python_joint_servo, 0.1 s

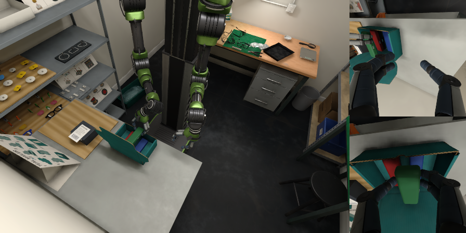R joints -47 7 85 -43 -109 -43, 453 13 927, 36 -2 -93, 2 100 -1, 44, tips 0 -30 144, 12 32 146, -12 31 147. L joints 20 -9 117 -6 -89 -110, 443 288 1002, 24 -47 -85, 14 88 -45, 54, tips 0 36 145, 12 -35 146, -12 -35 146. Torso joints 787. Base. Camera 957 467 1979, -55 -24 -80, -47 88 6
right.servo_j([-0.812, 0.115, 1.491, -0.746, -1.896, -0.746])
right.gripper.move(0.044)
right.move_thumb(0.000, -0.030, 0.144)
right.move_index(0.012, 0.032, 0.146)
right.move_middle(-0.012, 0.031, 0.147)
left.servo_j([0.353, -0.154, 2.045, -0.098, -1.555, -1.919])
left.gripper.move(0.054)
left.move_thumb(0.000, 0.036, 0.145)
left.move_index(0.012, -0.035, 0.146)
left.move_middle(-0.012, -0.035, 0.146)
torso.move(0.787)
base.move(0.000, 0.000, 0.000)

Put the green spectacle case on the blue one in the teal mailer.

right.servo_j([-0.842, 0.152, 1.443, -0.719, -1.870, -0.681])
right.gripper.move(0.029)
right.move_thumb(0.000, -0.004, 0.136)
right.move_index(0.012, 0.009, 0.140)
right.move_middle(-0.012, 0.007, 0.140)
left.servo_j([0.354, -0.155, 2.047, -0.098, -1.555, -1.919])
left.gripper.move(0.055)
left.move_index(0.012, -0.035, 0.147)
